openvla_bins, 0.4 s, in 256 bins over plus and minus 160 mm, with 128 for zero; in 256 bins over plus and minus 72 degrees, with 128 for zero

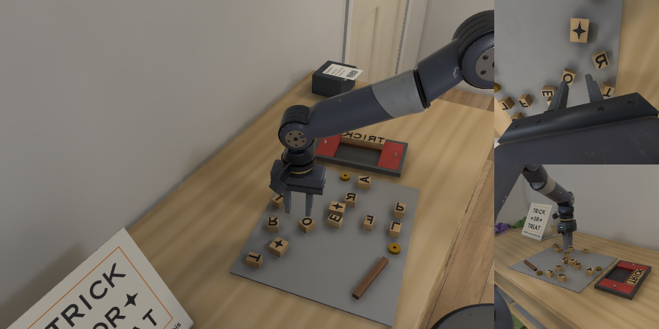R 116 100 953, 8 77 63, -96 -12 27, 35. Camera 1553, -7 -77 -63

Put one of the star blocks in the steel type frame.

95 161 97 130 152 148 91
